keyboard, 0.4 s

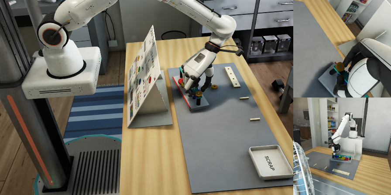R 169 770 967, 0 100 0, -86 0 -51, 14, tips 24 42 154, 24 93 157, 9 62 105, -14 57 94, -30 55 85. Base. Camera 842, -5 63 78, 100 7 0

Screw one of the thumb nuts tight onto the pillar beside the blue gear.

> a27 s10 x6
